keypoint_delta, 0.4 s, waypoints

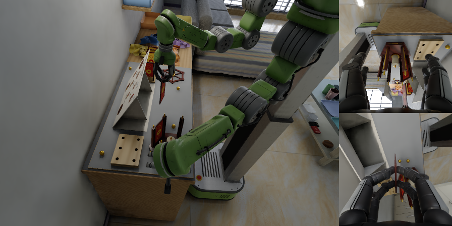R 16 533 713, 1 100 1, 95 0 -30, 0, tips 19 -6 145, 18 7 146, -18 7 145, -18 -6 145. L 49 610 314, 4 91 42, -99 0 11, 126, tips 18 74 147, 18 -74 147, -18 -74 147, -18 74 147. Base. Camera 1645, 6 74 67, 100 -8 0

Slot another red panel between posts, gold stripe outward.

R511443425498499492500499508t500529480i500457466m500459468r500541468 L500500500t500500500i500500500m500500500r500500500 B500500500
